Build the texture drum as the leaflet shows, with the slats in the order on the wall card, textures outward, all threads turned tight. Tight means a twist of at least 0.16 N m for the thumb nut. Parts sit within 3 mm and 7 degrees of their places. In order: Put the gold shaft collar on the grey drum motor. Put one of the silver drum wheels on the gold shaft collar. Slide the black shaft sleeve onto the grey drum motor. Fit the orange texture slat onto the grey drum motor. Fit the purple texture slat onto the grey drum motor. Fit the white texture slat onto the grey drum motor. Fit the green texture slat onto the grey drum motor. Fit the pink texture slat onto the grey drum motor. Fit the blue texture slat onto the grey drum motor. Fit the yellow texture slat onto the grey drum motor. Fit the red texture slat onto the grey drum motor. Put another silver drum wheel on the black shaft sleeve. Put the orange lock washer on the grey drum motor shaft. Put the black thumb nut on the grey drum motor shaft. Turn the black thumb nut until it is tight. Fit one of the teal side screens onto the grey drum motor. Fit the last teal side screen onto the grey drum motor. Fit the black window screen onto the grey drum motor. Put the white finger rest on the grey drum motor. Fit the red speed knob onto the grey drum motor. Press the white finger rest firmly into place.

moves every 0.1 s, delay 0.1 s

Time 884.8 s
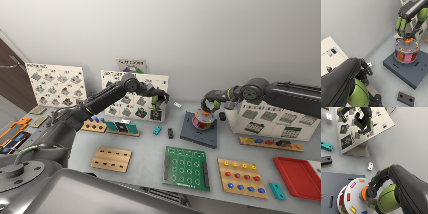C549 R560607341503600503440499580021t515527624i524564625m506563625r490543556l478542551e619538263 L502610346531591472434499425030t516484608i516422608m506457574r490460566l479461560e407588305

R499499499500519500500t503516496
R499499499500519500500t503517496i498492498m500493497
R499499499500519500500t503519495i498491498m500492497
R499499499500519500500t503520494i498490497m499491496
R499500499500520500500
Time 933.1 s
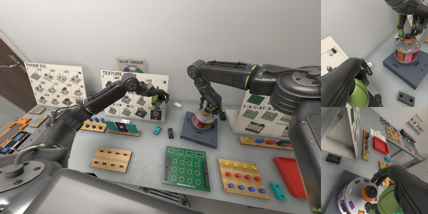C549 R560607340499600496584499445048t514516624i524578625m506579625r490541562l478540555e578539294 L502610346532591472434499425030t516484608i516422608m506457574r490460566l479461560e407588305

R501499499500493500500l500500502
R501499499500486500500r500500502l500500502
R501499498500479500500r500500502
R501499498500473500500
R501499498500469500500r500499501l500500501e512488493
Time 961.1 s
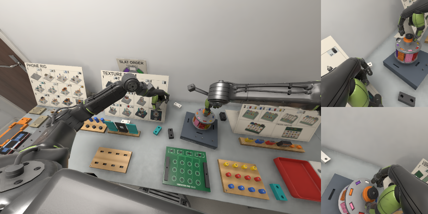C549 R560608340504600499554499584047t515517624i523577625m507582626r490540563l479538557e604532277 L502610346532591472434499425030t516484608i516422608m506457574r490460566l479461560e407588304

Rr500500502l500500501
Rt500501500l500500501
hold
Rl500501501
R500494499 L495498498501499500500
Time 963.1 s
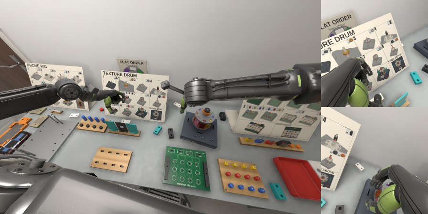C549 R524599335489599505539500592030t515523624i524568625m506568625r490541566l479539559e591529286 L445604340538592487467500406030t516484608i516422608m506457574r490460566l479461560e371546268

R457504493502494504500t500504499i500498499m500498499e473507514 L457497491501492501500
R457504494501494504500t500500501i500499500m500499500e472507514 L458497492501492501500
R457505494501495504500t501506499i500497500m500497499e469508513 L461498492500492501500
R457505494501495503500t500499501i500501501m500501501e467508512 L464497492500493502500
R457506494501495502500t499500500e464509511 L473499492499495501500
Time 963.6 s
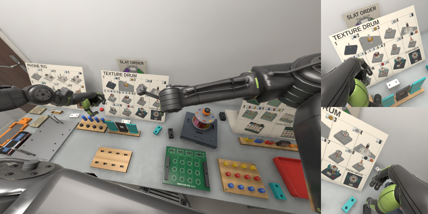C549 R499602332482598506529500596021t515528624i524565625m506565624r490541566l479539559e576532294 L422603336538592493481500402030t516484608i516422608m506457574r490460566l479461560e372527254

R456506495501495501500t500498500e465519511 L482498495500496501500
R456508494500495501500e468536511 L491499497
R457508494500495501500e468542508
R458507495501495500500e465543505
R459507494501495500500e465543501
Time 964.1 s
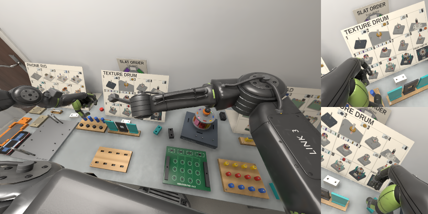C549 R475606329480598504520500598025t515527624i524567626m506567626r490541566l479539559e558544299 L415603334537593495486500401030t516484608i516422608m506457574r490460566l479461560e373525248

R464506495500496501500e468535497 Le499501500
R473508495500497500500e474529495
R482508497e481516496
R489515498501499501500e487518496
R495515498e493522495
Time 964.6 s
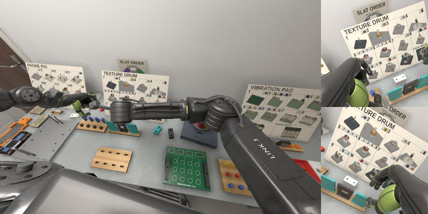C549 R459611328480598503514500599025t515527624i524567626m506567626r490541566l479539559e544562298 L415603334537593495486500401030t516484608i516422608m506457574r490460566l479461560e373525248

R498514498e496518495
R501512499500500500500e497511497
hold
hold
hold
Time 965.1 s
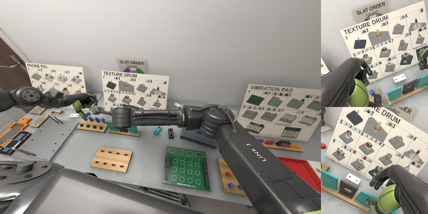C549 R458618328480598503514500599025t515527624i524567626m506567626r490541566l479539559e542570297 L415604334537593495486500401030t516484608i516422608m506457574r490460566l479461560e373526248

hold
hold
R502498498
L502498498
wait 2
R501503499 L501499499
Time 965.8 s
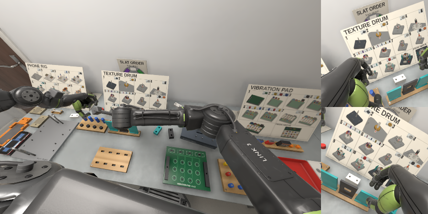C549 R458617327480598503514500599025t515527624i524567626m506567626r490541566l479539559e542570297 L415603334537593495486500401030t516484608i516422608m506457574r490460566l479461560e373526248

R501507499e498511497
R501508499e498515496
R501507499e498513496
R502507499
R502507499
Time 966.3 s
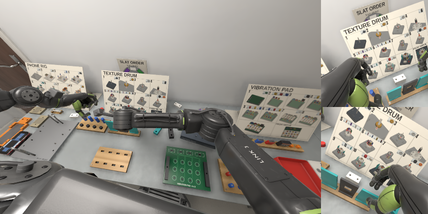C549 R458620327480598503514500599025t515527624i524567626m506567626r490541566l479539559e542575295 L415603334537593495486500401030t516484608i516422608m506457574r490460566l479461560e373526248

R501507499
R501506499e498510497
R501504498e498509497
hold
hold
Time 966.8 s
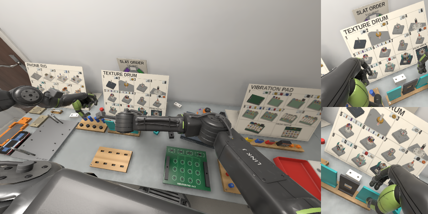C549 R459624327480598503514500599025t515527624i524567626m506567626r490541566l479539559e543578294 L415603334537593495486500401030t516484608i516422608m506457574r490460566l479461560e373526248

hold
Rt500504501i500494500m500494500
hold
Rt500505500i500493500m500494500
Rt500506500i500494500m500494500
Rt500506500i500494500m500494500
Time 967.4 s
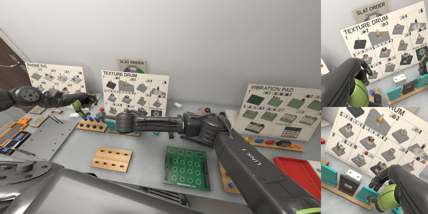C549 R459624327480598503514500599015t515531625i524561626m506561626r490541566l479539559e543579294 L415603334537593495486500401030t516484608i516422608m506457574r490460566l479461560e373526248

Rt500505500i500493500m500494500
Rt500506499i500493499m500494499
Rt499506499i500495499m500495499
Rt500506498m500498498
Rt501512496i498495498m499496497r500500498l500500498
